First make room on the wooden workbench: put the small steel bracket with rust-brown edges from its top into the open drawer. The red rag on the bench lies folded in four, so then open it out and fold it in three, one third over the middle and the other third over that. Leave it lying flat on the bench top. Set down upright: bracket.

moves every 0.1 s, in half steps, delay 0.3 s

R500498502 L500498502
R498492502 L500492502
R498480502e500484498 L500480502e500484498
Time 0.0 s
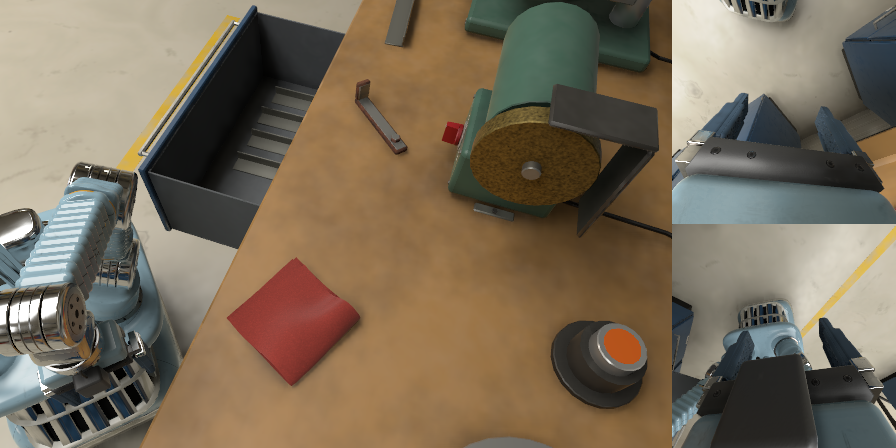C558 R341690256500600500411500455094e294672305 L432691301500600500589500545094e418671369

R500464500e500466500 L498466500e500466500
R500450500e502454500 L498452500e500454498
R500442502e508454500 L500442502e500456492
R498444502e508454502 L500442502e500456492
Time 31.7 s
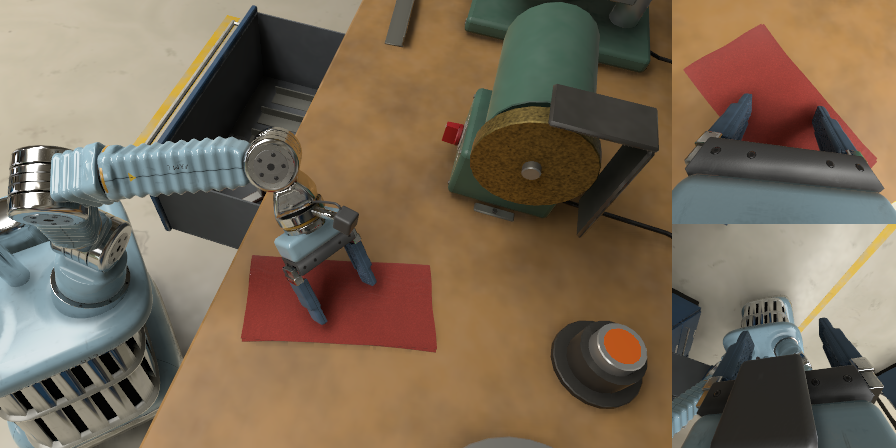C558 R341665256500600500411500455094e293647305 L515674325541574447421500439085e412647356

L490502495500530500500
L494498498500514500500
L496482500
L500466496502498498490
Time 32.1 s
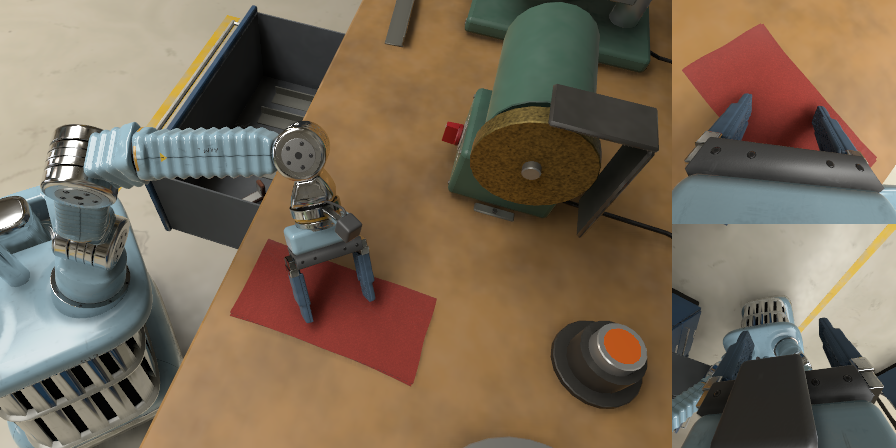C558 R341665256500600500411500455094e293647305 L512674322521574437405500468085e422648365

L513468481502474496492
L526484466504448494488
L531494456504434494500
L532494458502432492490
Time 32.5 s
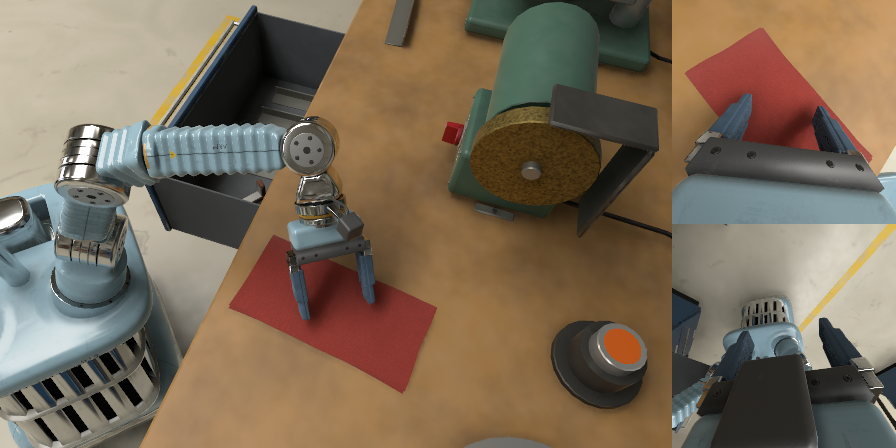C558 R341665256500600500411500455094e294647305 L512671322518575436404500472082e424649366

L532494460502430492500
L532494460504430492493
L530496460504432492500
L528496464504436492500
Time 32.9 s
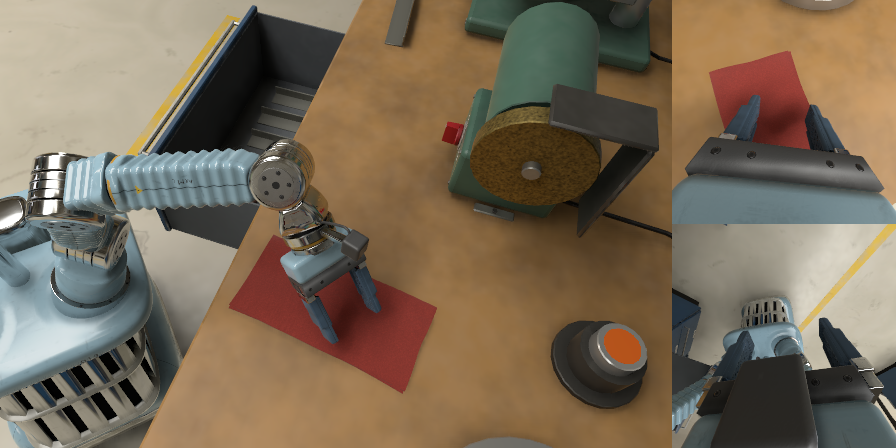C558 R341665256500600500411500455094e294647305 L518670314544575451423504436063e416650352

L517498479502458494500
hold
hold
hold
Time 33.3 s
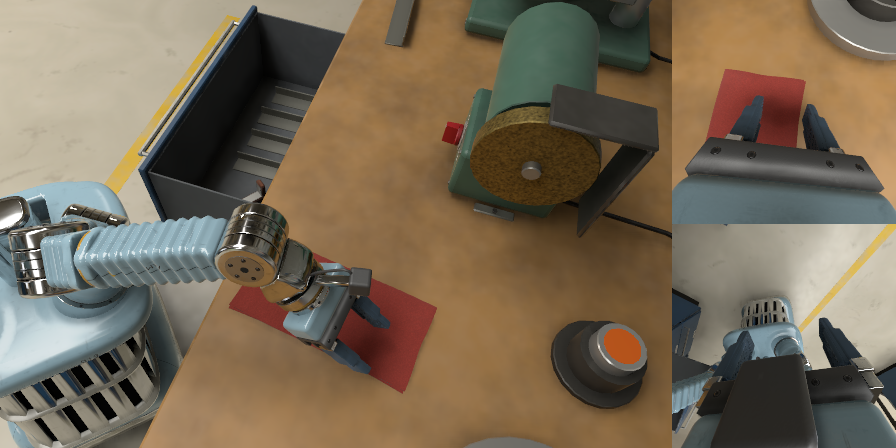C558 R341665255500600500411500455094e293647305 L524669306566573479462509408056e415661332

hold
L489460515
L478432533500502504520
L458460563499516518500
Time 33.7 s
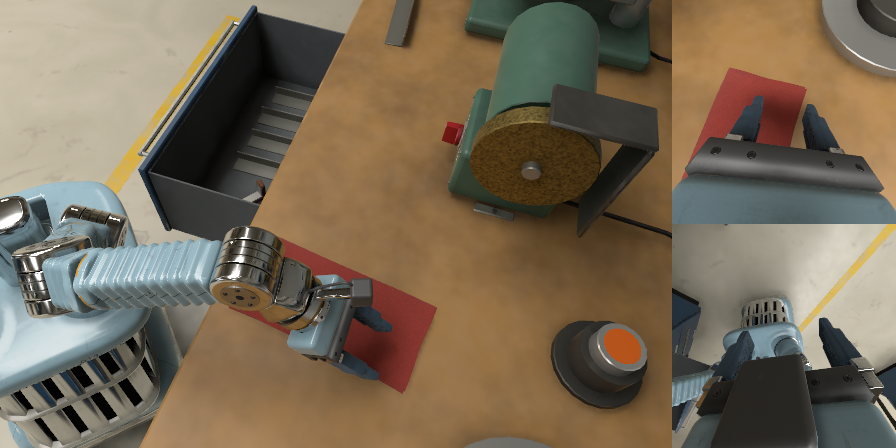C558 R341665256500600500410500455094e293647305 L525670305568572485469509405056e415663330

L447512581500530532529
L450542573500530532500
L463550552501522524500
L479550525501512514500
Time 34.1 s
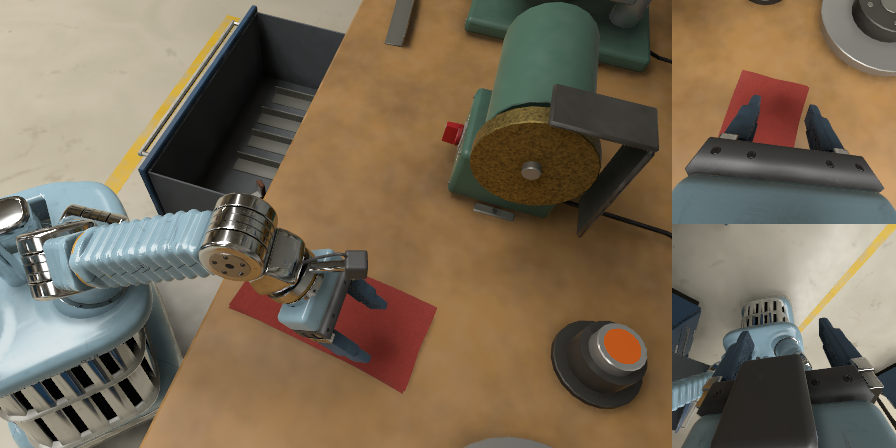C558 R341665255500600500411500455094e293647305 L521662311564575482464508407070e416659336

L490544505500502506500
L489526477500486502500
L479508457500476500500
L484502461502480500500
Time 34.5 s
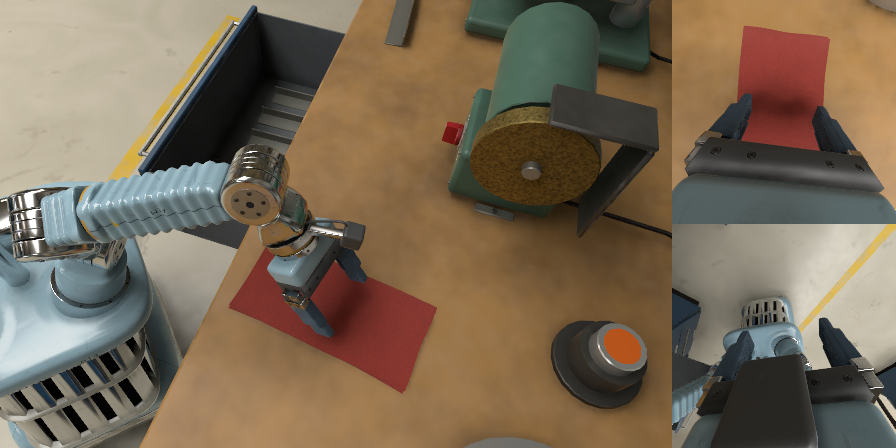C558 R341665256500600500410500455094e293647305 L513672322546585473449500414085e413653343

L493500484
L500482498
L504466494500500498486
L522468467499496480500
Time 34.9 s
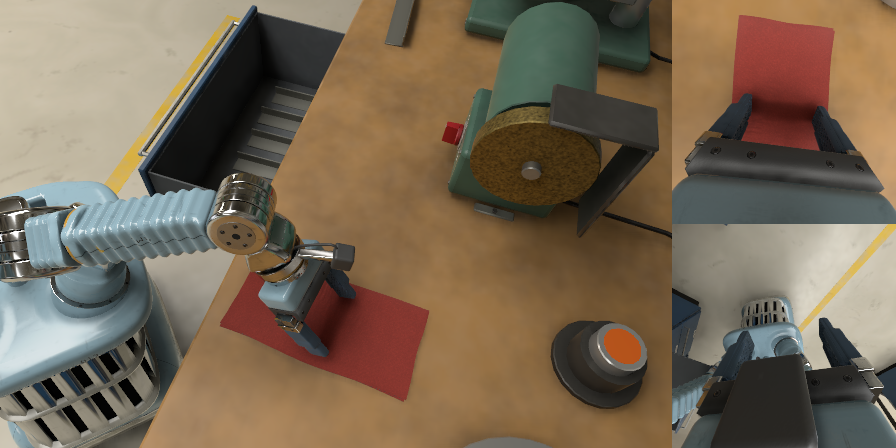C558 R341665255500600500411500455094e293647305 L511675316548585478459500409085e409656337

L540482433496494462479
L551490413495494452500
L551492417493494454500
L531494448496496470500
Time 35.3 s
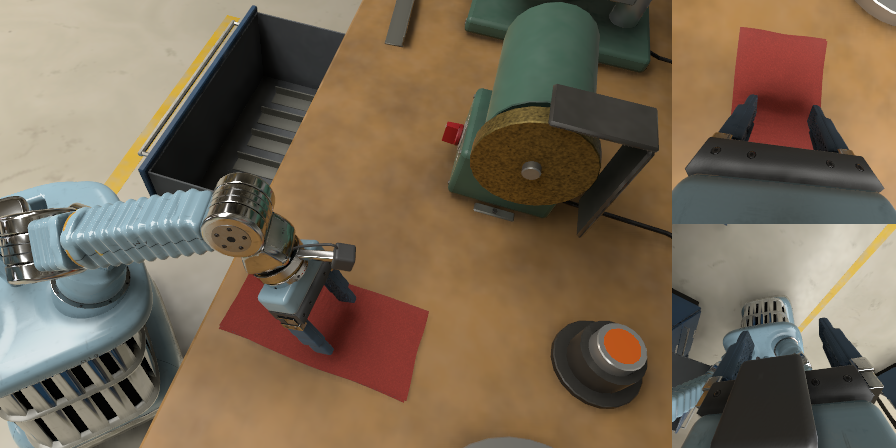C558 R341665256500600500410500455094e293647305 L512670314552583479461502408071e410656336

L511494479
hold
L500496502498500498500
hold
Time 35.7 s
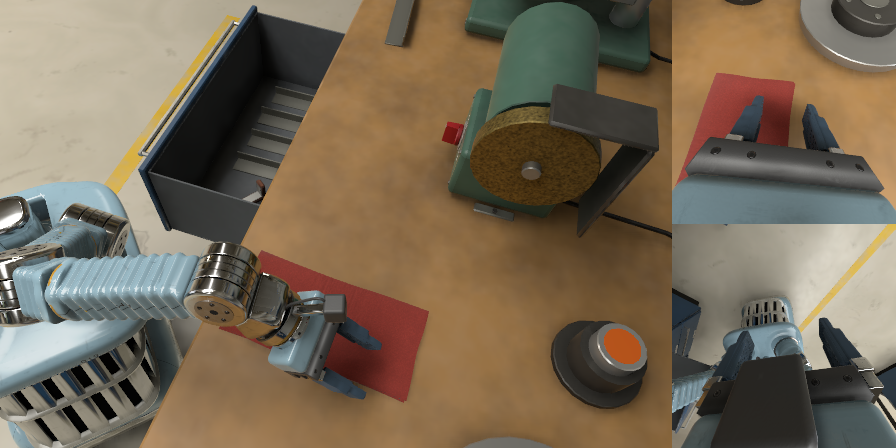C558 R341665255500600500411500455094e293647305 L522670298574564479466509407056e406663326

hold
hold
hold
hold
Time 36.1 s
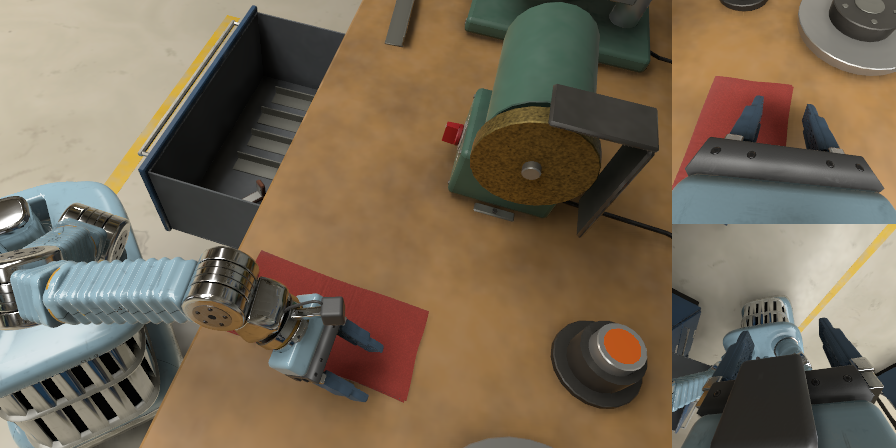C558 R341665256500600500410500455094e293647305 L522669298575563479466509406056e406663326

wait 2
L501514510
L501526518
L503520522
L505506522
L505498520
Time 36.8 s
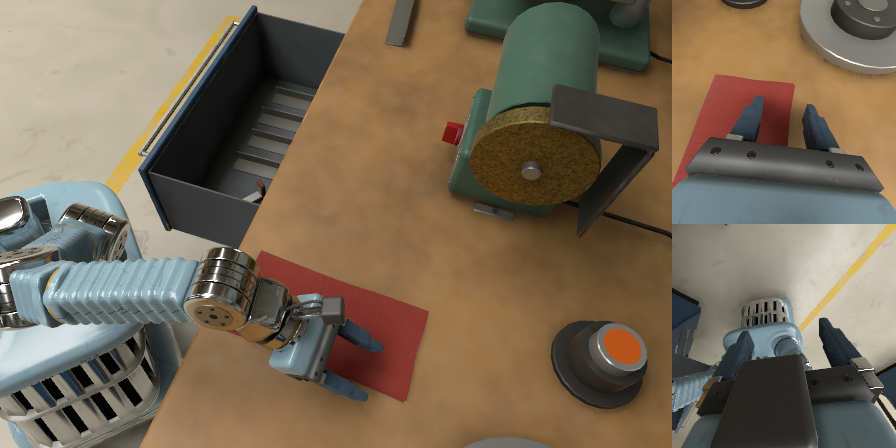C558 R341665256500600500410500455094e293647305 L522671299575563479466509406056e405663325

L503496516
L503492514
L505488516
L505482516504500500500
